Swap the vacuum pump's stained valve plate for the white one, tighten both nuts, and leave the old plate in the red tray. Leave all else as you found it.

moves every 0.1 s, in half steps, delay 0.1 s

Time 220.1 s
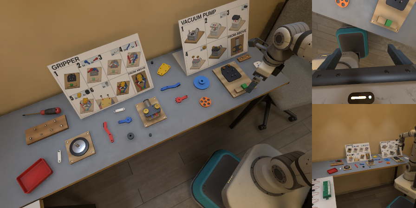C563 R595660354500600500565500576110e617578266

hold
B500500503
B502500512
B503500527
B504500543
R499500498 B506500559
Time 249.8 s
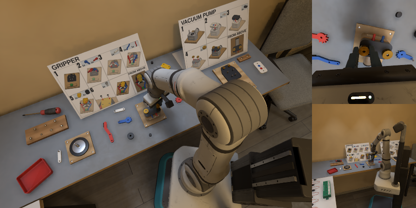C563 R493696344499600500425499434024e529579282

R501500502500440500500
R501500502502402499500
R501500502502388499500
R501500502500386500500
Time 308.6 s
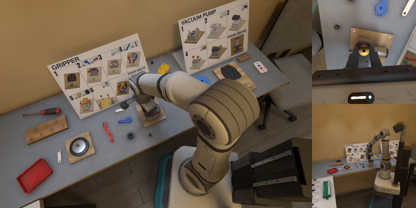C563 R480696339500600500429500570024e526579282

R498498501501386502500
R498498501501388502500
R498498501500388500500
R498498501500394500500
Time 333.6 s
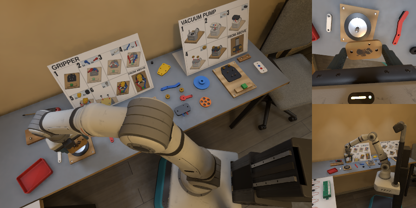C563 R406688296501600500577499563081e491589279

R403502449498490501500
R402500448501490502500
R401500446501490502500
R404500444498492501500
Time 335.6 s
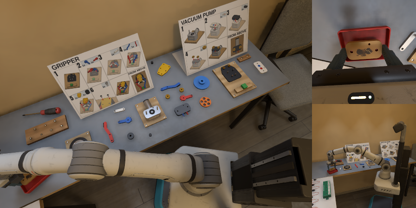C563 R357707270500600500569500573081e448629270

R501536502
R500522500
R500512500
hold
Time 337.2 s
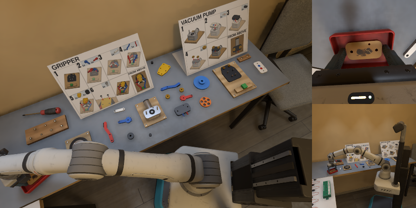C563 R357714271500600500569500573087e447631270

R503444500500500500512
R507418502500502500500
R520406510500504500500
R543408521500506500500
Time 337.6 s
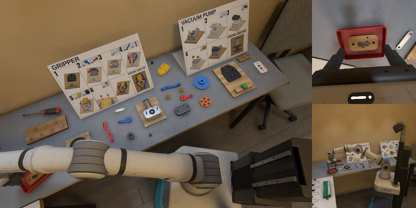C563 R358701271500600500569500572097e449627270

R568428532500508500500
R585456542500510500500
R597482548499514498500
R600494551499518498500
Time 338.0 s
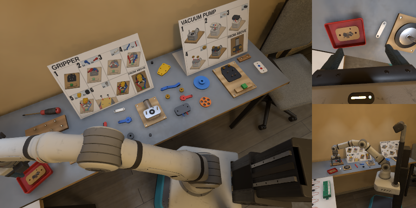C563 R373688279499600500574500567099e462610273

R601498550502520499500
R600500551502520499500
R600500551499522498500
R600498551499524498500
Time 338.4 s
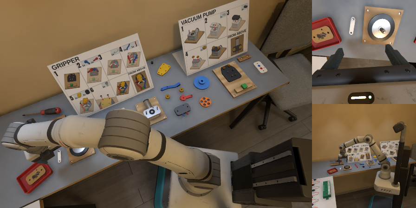C563 R395688290500600500583500556099e478596277

R600498551502524499500
R601498553502524499500
R601500553500524500500
R600500551499524498500
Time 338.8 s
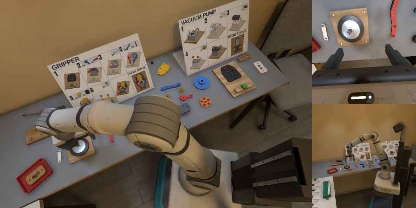C563 R416688301500600500592500540099e494587280

R601500550500524497500
R600498551502524499500
R600498551502522499500
R601498550500522497500
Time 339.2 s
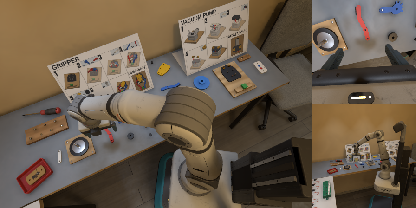C563 R437688312499600500597501523099e509582280

R601500550500524497500
R601500550500524500500
R600500551500524500500
R598500552502524499500
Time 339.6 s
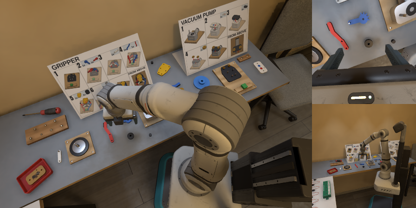C563 R459688322499600499600501506099e522579278

R598500552500524497500
R598498552500522497500
R598498552502522499500
R599500554502524499500
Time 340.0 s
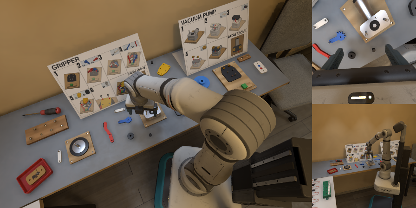C563 R480688333500600499599500488099e530578275

R599500554500524497500
R599498554500524497500
R601498553502524499500
R602498554502524499500
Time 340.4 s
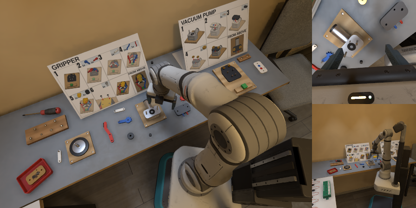C563 R501688344499600499596500470099e534578274

R602500554500522497500
R601500553500522497500
R601498553500524497500
R602498554500524497500
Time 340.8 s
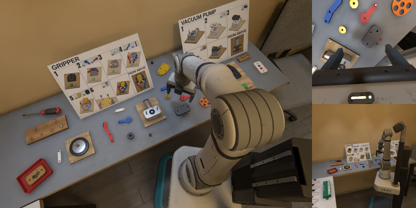C563 R522688355499600499589501455099e534578278

R600500555500524497500
R600500555500524497500
R602500554502524499500
R602500554502522499500
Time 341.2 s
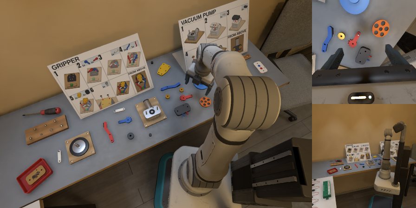C563 R544688366500600499579500439099e537579287

R602500554499522498500
R600500555499524498500
R600500555500524497500
R602500554502524499500
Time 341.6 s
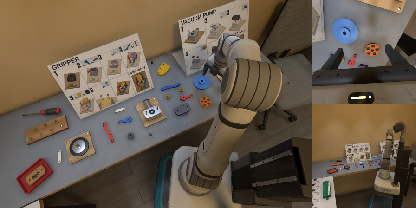C563 R565688377499600499568500426099e543582298

R600500555502524499500
R602500554499524498500
R601500553500522497500
R601500553502520499500
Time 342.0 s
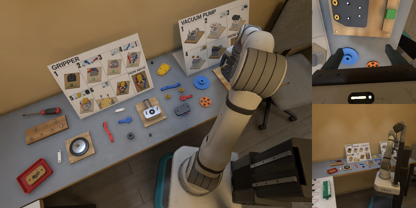C563 R586688388499600499553499415099e552588310

R600500551502520499500
R600502551500518500500
R600502551500514500500
R601500553500510497500
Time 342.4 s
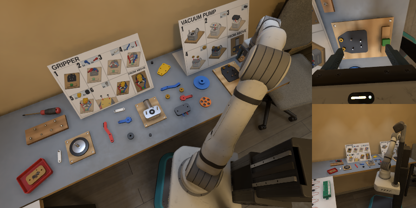C563 R608688399499600499541500409099e564597321

R600500551500506497500
R598502549502504499500
R597514548
R592534547
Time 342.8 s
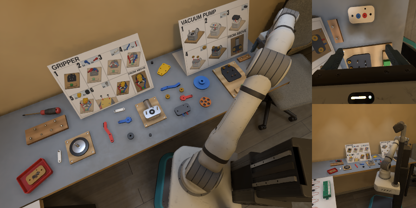C563 R629689410499600499537500407099e577612333

R573554538
R549566526
R525562514
R509546506
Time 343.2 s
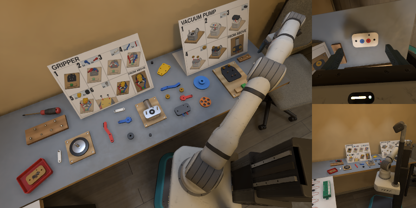C563 R643700417499600499537500407099e588631342

R501526502
R500510500
hold
hold
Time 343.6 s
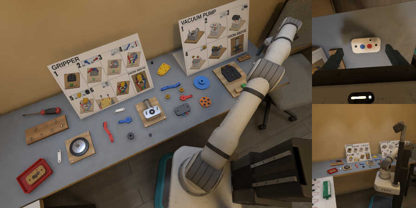C563 R643705417500600500537500407099e589635343

hold
R495516494500502500496
R493532490
R493540490500502500500
R496540495
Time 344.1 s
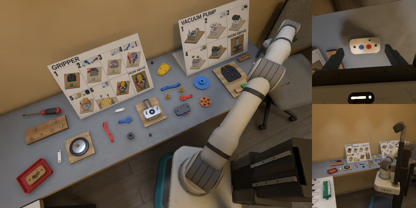C563 R642709416500600500536500407095e589633342

R499528498
R500514500
hold
hold
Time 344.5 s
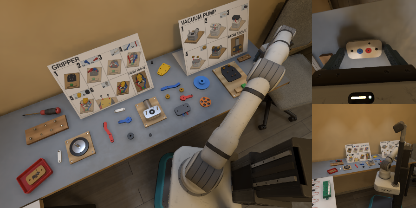C563 R642715416500600500536500407095e589634343

R500500500500500500477
hold
hold
hold
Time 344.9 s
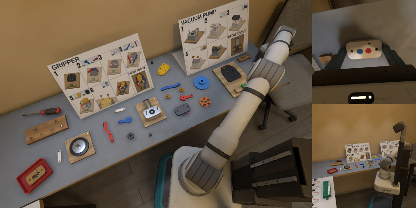C563 R642715416500600500536500407085e589634343

hold
hold
R498498501
R498486501
R500474500
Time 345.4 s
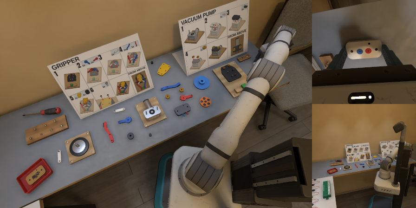C563 R642715416500600500536500407081e589634343

R500468500
R500472500
R498482501
hold
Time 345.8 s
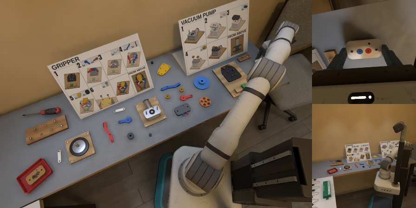C563 R642709416500600500536500407081e588633342

hold
hold
R499482498
R498462497
R487436492500496500500
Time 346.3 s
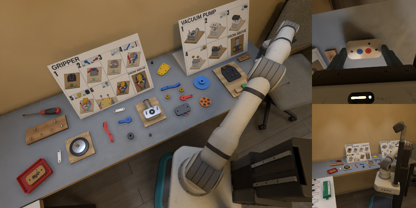C563 R642707416500600500536500407081e588632342

R471422487500490500500
R448422476500482500500
R428438466498478501500
R413464460498474501500
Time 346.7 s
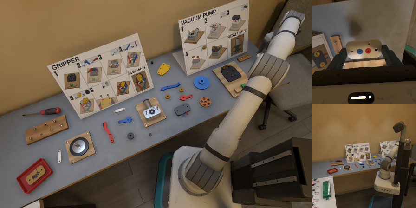C563 R636693413500600500543500409081e583621337

R405484456500470500500
R401496453500468500500
R401498453498468501500
R401498453498468501500
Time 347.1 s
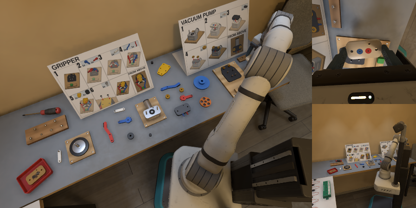C563 R617688403500600500561500421081e570603327

R403498452498468501500
R403498452500468500500
R402498455498468501500
R401498456498468501500
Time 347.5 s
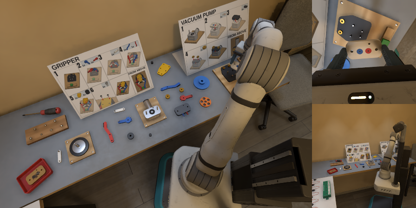C563 R596688393501600500578499437081e558592316

R402498455498468501500
R401498453501468502500
R400500455501468502500
R401500456498468501500
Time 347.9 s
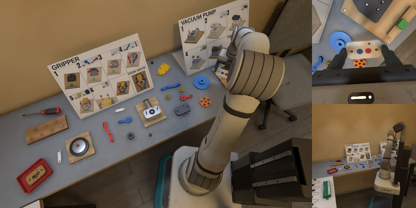C563 R577688385501600500589499455081e548585306

R402500455498466501500
R404500454498466501500
R404500454498468501500
R402500455501468502500
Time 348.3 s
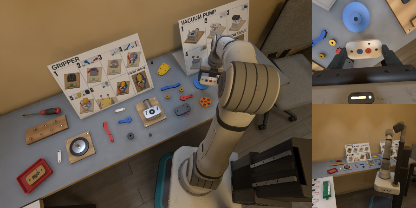C563 R554688374501600500598499481081e540581295

R401498456501468502500
R401498456498468501500
R401498456498468501500
R402500455498468501500
